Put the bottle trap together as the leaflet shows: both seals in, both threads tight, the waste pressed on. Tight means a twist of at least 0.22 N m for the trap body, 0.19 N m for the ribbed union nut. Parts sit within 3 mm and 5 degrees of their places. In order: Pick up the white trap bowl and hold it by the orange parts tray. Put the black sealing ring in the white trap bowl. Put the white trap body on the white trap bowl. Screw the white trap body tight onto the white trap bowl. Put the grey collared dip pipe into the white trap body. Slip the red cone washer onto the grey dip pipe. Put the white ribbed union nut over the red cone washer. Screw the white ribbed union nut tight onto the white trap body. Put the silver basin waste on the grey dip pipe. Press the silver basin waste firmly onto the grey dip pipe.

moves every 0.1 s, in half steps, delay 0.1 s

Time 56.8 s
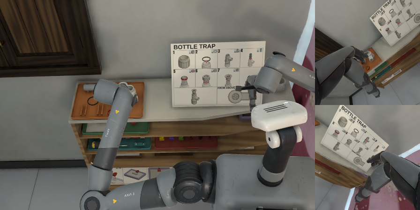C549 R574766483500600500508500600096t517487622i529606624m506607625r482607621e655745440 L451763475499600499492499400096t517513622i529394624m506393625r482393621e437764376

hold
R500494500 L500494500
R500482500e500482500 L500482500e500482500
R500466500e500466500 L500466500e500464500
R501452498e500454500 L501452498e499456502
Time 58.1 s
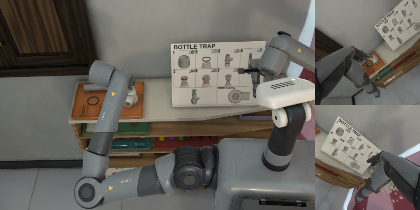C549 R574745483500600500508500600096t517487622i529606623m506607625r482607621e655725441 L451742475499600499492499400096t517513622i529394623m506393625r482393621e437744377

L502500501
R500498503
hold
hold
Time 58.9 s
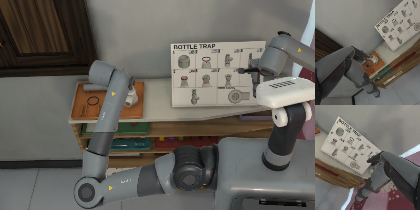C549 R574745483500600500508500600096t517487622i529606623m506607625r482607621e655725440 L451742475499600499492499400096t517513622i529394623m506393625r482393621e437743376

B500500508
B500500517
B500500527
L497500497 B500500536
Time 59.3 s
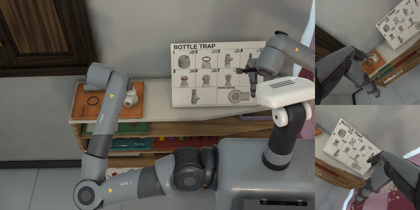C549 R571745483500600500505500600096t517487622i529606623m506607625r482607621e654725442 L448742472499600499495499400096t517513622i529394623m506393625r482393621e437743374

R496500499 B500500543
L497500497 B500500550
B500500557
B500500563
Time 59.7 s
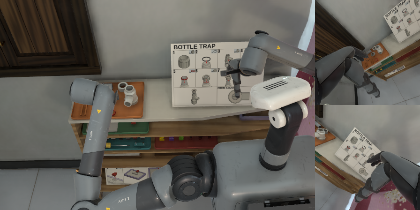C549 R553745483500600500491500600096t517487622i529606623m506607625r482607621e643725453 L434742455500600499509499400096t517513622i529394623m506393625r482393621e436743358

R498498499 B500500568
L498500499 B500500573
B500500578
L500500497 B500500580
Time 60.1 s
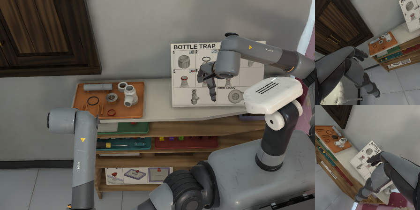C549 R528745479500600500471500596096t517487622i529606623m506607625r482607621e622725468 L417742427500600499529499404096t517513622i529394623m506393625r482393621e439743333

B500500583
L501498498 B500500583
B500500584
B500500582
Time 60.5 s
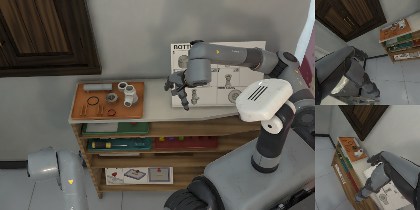C549 R497745466500600500446500584096t517487622i529606623m506607625r482607621e587725482 L404742384500600499554499416096t517513622i529394623m506393625r482393621e453743298

B500500581
B500500577
B500500574
B500500569
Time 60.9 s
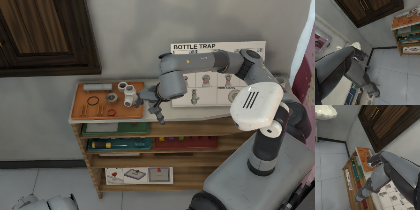C549 R477745450500600500429500571096t517487622i529606623m506607625r482607621e565725484 L403742351500600499570499429096t517513622i529394623m506393625r482393621e467743280

B500500563
B500500556
B500500549
L500500503 B500500542
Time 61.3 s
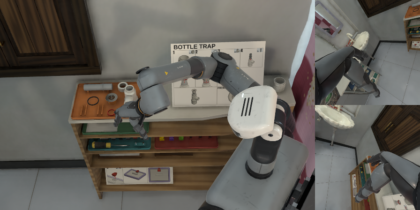C549 R462745433500600500418500557096t517487622i529606623m506607625r482607621e541725483 L407742323500600499582499443096t517513622i529394623m506393625r482393621e484743263

B500500534
L500498503 B500500526
R502500504 L500498503 B500500517
L500500506 B500500508
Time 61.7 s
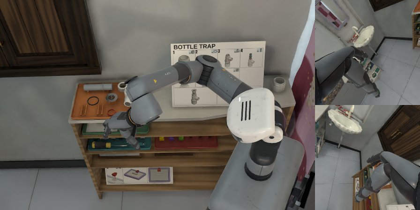C549 R455745423500600500412500548096t517487622i529606623m506607625r482607621e527725480 L412742308501600499588499452096t517513622i529394623m506393625r482393621e496743255

B502500498
L500498503 B507500486
B513500473
R498502506 B519499460
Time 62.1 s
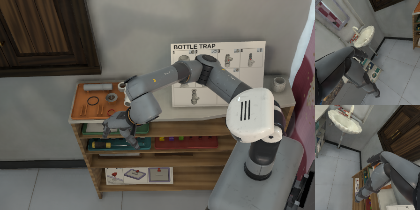C549 R455745427499600500414499551096t517487622i529606623m506607625r482607621e528725482 L409742314500600500586500449096t517513622i529394623m506393625r482393621e490743258

L494502508 B525499450
B530498443
R500502506 L499500507 B534498436
B537498429
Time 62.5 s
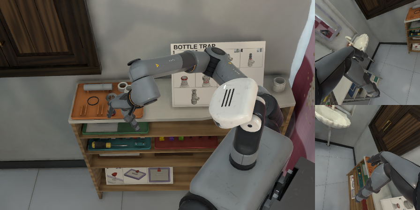C549 R457745448500600500422499563096t517487622i529606623m506607625r482607621e536725490 L394742342500600499578499437096t517513622i529394623m506393625r482393621e471743272

B539497426
B541497423
B541497423
B540497425
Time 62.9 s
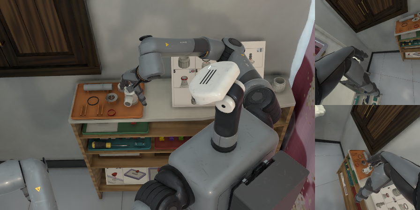C549 R465745479500600500438500579096t517487622i529606623m506607625r482607621e552725502 L380742391500600499562499421096t517513622i529394623m506393625r482393621e440743304

B538497428
B536498434
B532498441
B527498449
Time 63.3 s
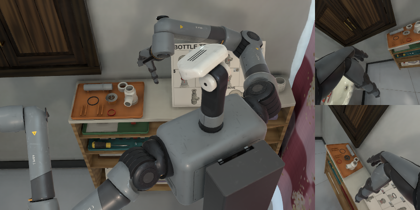C549 R481745509500600500458500591096t517487622i529606623m506607625r482607621e573725511 L377742443500600499542499409096t517513622i529394623m506393625r482393621e413743349

B522499459
R501498496 L502498494 B516499472
L499498492 B510499483
R498498493 L498498490
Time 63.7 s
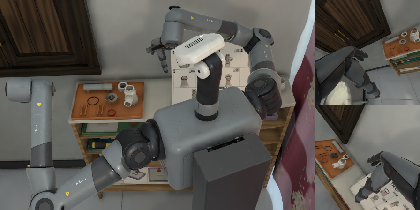C549 R489746520500600500467500594096t517487622i529606623m506607625r482607621e580725513 L380742463500600499533499406096t517513622i529394623m506393625r482393621e407743365

hold
hold
hold
R500500503
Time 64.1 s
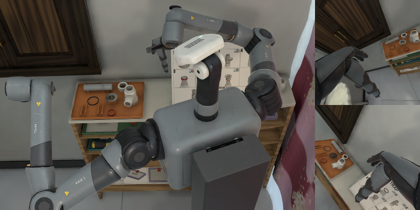C549 R489745519500600500467499594096t517487622i529606623m506607625r482607621e580725514 L379742463500600499533499406096t517513622i529394623m506393625r482393621e406743367

hold
hold
hold
B500500500
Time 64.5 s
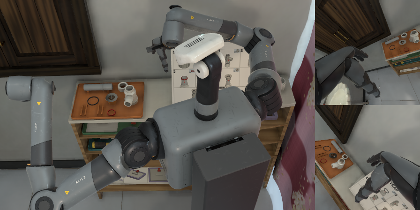C549 R489745520500600500467500594096t517487622i529606623m506607625r482607621e580725514 L380742464500600499533499405096t517513622i529394623m506393625r482393621e406743367

hold
Rr501490501
Rr504458495
Rr505437468
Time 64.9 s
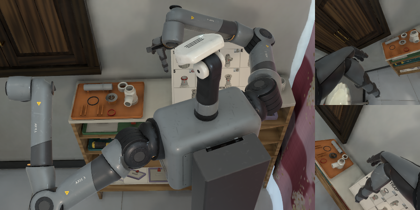C549 R489745520500600500467500594096t517487622i529606623m506607625r483600622e580725514 L380742463500600499533499405096t517513622i529394623m506393625r482393621e406743368

Rr504448448
Rr501476454
Rr500496476
Rr500500492
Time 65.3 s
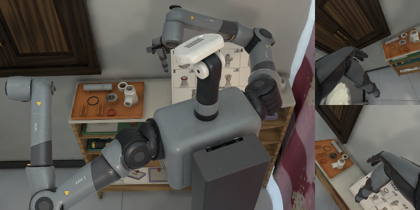C549 R489745520500600500467500594096t517487622i529606623m506607625r487540571e580725514 L380742463500600499533499405096t517513622i529394623m506393625r482393621e406743368

hold
R503486500502504504500e503488500
R504464501505512510500e510462501
R510432506512522520500e521436497
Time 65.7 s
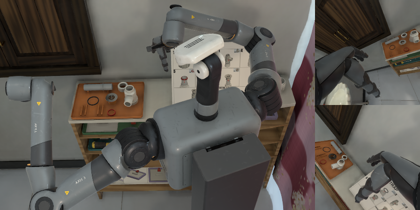C549 R489742520496600502471497596096t517487622i529606623m506607625r487540567e581721514 L379742463500600499533499405096t517513622i529394623m506393625r482393621e406743368

R519404511515530531500e536430491
R540394518516528537500e562434480
R559394527514522539500e584454469
R578404535510514540500e607480455
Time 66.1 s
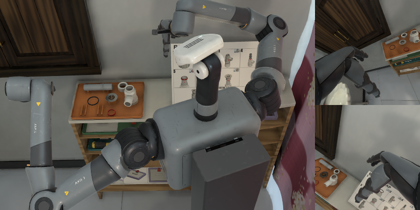C549 R496720524472595516493481598096t517487622i529606623m506607625r487540567e594708510 L379742463500600499533499405096t517513622i529394623m506393625r482393621e406743368

R595422539509504539500t500501500e627504435
R598446534505498534500t500503501i500498500m500498500
R588474523502494525500t500508502i500496501m500495500r500500498
R578490519500492521500t500501500i500499500m500499500r500501500
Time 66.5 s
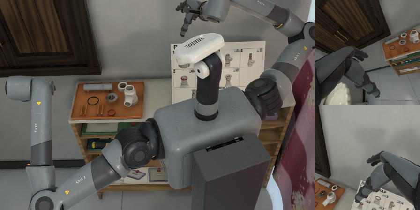C549 R513708531451585520499477597096t517489622i529604624m506606625r487540567e615709498 L380742464500600499533499405096t517513622i529394623m506393625r482393621e406743368

R568494516500492518500t500499500m500499500e586472378
R549500510500494513500i500501500m500501500r500500501e557468399
R534508506499494507500e531498442
R532510506498494506500e521544478
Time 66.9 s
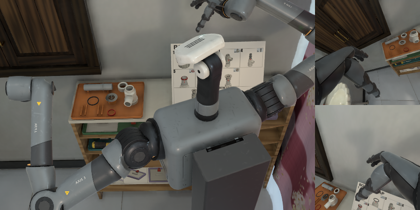C549 R526707534441579517497476597096t517490623i529604624m506604625r487540567e633705475 L380742463500600499533499405096t517513622i529394623m506393625r482393621e406743368

R535510509496496507500e514576499
R539510510498496509500e511586499
R539510507499496507500e508576497
R546514505496496507500t500501501i500498501m500499500
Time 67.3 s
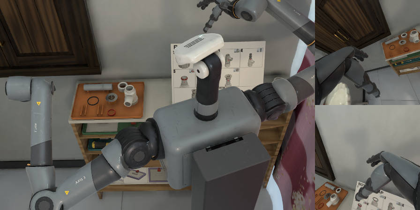C549 R533709535436575514494477597096t517490623i529604624m506604625r487540567e636718473 L379742464500600499533499405096t517513622i529394623m506393625r482393621e406743367

R571530506494492513500
R602550511493490518500t500503501i500497501m500497500
R616566512493492518500t500504501i500497500m500498500
R614572508491498516500t500509502i500495501m500495500r500500498
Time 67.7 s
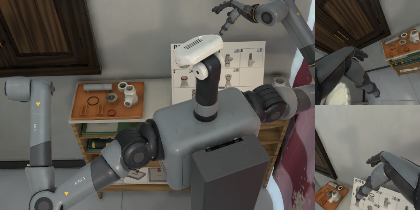C549 R553718537426567506491480598092t517493624i528600625m506602625r487540567e636750462 L379742463500600499533499405096t517513622i529394623m506393625r482393621e406743368

R607578502490504515500t500501500i500501500m500499500r500500499
R598582497491512513500t500507502i500499500m500495501r500500498
R593584493492522512500t500498499i501505498m500499500r500500501
R590586490492530509500t500501500i501505499m500499500
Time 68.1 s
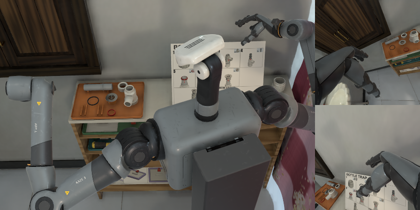C549 R573733537420560508499485599082t517498625i528595627m506599625r487540565e632764448 L380742463500600499533499405096t517513622i529394623m506393625r482393621e406743368

R591588489494538508500t500508501i500502500m500496500r500500499
R591592489495546509500t500499499i500502498m500498500r500500501
R585594486497552510500t500498499m500499500
R580594487498556509500i500500499
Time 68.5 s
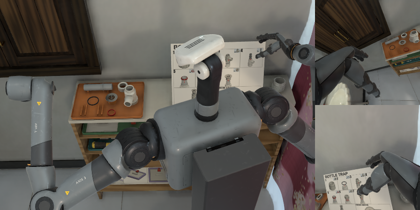C549 R595755535423554534535491593081t517499624i528596625m506596625r487540566e621776419 L380742463500600499533499405096t517513622i529394623m506393625r482393621e406743368

R577596487496558507500t500503500i500501500m500498500r500500499
R576598488498560506500t500499500i500499500m500501500r500501500e418520430
R573602489500560506500t500499500m500501500r500501500e419514441
R566606491500558506500r500500501e448498450
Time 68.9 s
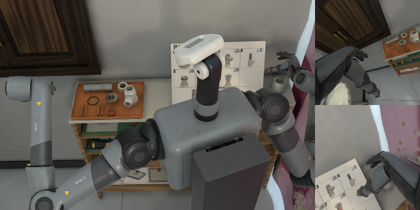C549 R610774534439551561568494573081t517498624i528596625m506596625r487541566e609779406 L380742463500600499533499405096t517513622i529394623m506393625r482393621e406743368

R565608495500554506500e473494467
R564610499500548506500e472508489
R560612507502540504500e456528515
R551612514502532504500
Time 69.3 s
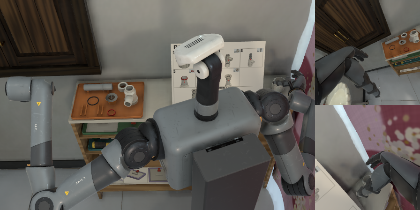C549 R625797533464548580591497542083t517497624i528596625m506597625r487540567e600779399 L380742463500600499533499405096t517513622i529394623m506393625r482393621e406743367

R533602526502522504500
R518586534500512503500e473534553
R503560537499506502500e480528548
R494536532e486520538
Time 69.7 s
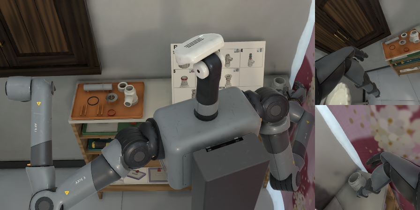C549 R632817539475547585596499529083t517497624i528596625m506597625r487540567e592786407 L380742463500600499533499405096t517513622i529394623m506393625r482393621e406743367

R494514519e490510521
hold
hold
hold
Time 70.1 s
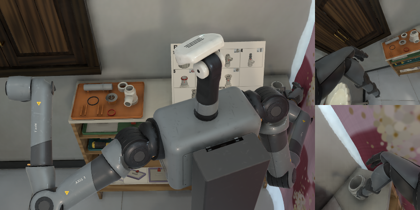C549 R631820542475547585596499528083t517497624i528596625m506597625r487540567e590789412 L379742463500600499533499405096t517513622i529394623m506393625r482393621e406743367

hold
R489504498
R477506496
R474510499500498500500
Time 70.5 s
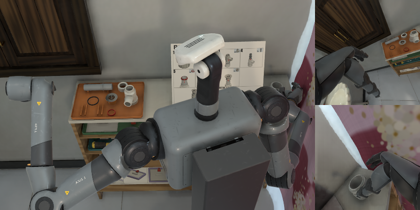C549 R629821541475547585596500528083t517496624i528596625m506597625r487540567e589789412 L380742463500600499533499405096t517513622i529394623m506393625r482393621e406743367

R478512505500494500500i500498500m500498500
R482518511500494500500t500505501r500500499
R487518518t500507501i500498500m500497500r500500498
R489516519500498500500t500508501i500498501m500497500r500500497
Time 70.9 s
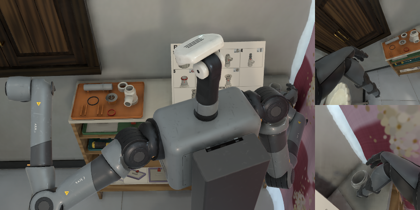C549 R625824543473547584595499531080t517498624i528594625m506595625r487540567e589789412 L380742463500600499533499405096t517513622i529394623m506393625r482393621e406743367

R490514518t500507501i500497501m500497500r500500497
R493510515t500499499i500498500m500497500r500500501
R495506512t500502500m500497500
Rt500515499i500493500m500491499r500500499
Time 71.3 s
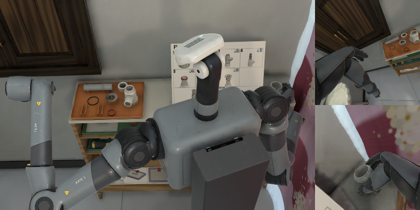C549 R623827547472547584595499532071t517504624i528591625m506591625r487540566e589791416 L379742463500600499533499405096t517513622i529394623m506393625r482393621e406743367

R502502501t500498499i500500499m500500499r500500501
Rt500504500i500497500m500496500r500500499
Rt501516498i499490500m500489499r500500498
Rt502533494i499482499m500480497
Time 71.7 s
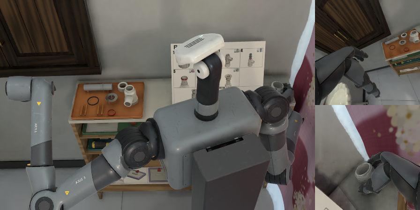C549 R623827547472547584595499532057t517512624i527586625m506585624r487540564e589791416 L380742463500600499533499405096t517513622i529394623m506393625r482393621e406743367

Rt502532492i499483498m500482496r500500497
Rt502534491i499481497m500478495r500500497
Rt503534491i499481497m500477495
Rr500500497
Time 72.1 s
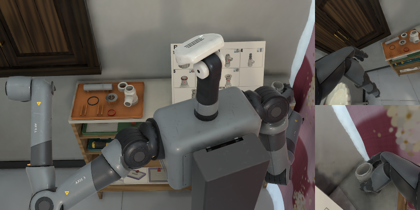C549 R623827547472547584595499532052t516515624i527582625m506584624r487540561e589791416 L380742463500600499533499405096t517513622i529394623m506393625r482393621e406743367

Rt504535490
hold
Rr500501498
Lr500502500
Lr502520501
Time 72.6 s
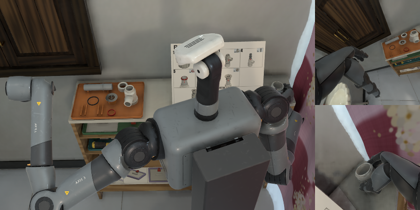C549 R623827547472547584595499532052t517514623i527582625m506583624r487541558e589791416 L380742463500600499533499405096t517513622i529394623m506393625r482393621e406743367

Rr500501499 Lr504551488
Lr505562459
Lr503544450
hold
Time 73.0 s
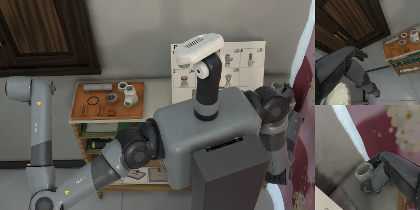C549 R623827547472547584595499532052t517514623i527582625m506583624r487542557e589791416 L380742463500600499533499405096t517513622i529394623m506393625r487459585e406743367

Lr500502485
Lr500501494
R500498500 L500502503r500499495
R498486499 L503516515
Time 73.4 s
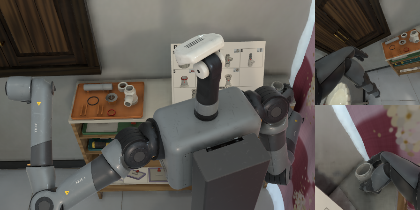C549 R623827547472547584595499532052t517514623i527582625m506583624r487542557e589791416 L380742463500600499533499405096t517513622i529394623m506393625r487461570e406743367

R498468499500498500500 L507534532500498500500
R500446494500492500500 L510556553500494500500
R500426487500486500500 L514574570500492500500t500497501i500502501m500503500
R493414465500480500500 L516582582502492501500t500496501m500502500
